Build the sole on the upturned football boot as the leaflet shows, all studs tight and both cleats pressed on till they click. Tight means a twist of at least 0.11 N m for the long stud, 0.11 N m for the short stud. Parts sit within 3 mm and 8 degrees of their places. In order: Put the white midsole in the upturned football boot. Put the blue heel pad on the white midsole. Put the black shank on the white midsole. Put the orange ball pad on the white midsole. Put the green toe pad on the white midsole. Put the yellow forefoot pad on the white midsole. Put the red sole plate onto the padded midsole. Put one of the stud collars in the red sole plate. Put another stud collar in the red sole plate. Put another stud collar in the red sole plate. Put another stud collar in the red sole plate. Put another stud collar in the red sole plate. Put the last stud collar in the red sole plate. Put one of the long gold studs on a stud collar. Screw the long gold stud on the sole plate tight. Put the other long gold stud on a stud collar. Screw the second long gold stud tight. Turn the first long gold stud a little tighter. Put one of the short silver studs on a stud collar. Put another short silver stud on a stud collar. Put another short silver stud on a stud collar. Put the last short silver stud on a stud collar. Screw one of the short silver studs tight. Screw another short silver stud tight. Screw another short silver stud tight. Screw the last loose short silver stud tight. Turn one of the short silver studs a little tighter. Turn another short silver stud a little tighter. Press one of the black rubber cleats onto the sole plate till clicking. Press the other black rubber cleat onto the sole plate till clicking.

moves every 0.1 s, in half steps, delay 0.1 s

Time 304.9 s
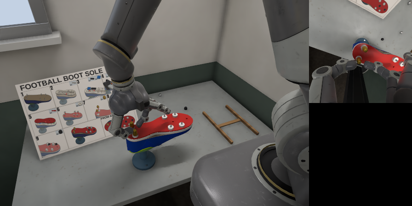C537 R484616371508599509569488572018t500478658i530621660m500519660r470621660e530474324

R484510544501424499500
R487520536501440499500
R493522517500468500500
R500520506
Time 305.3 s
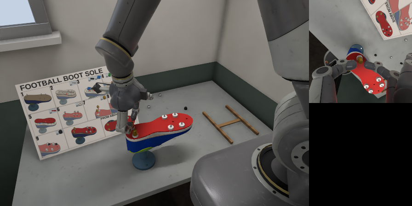C537 R481618379504599512528487595018t500478658i530625657m500519660r470625657e529475330

R501512501
R500502500501500501500
hold
R500500500500500500500
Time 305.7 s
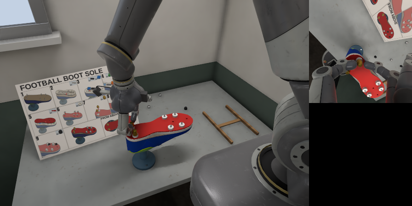C537 R481621380503599512524487596018t500478658i530625657m500519660r470625657e528476331

hold
Rt500504500m500496500
Rt500505500m500495500
hold
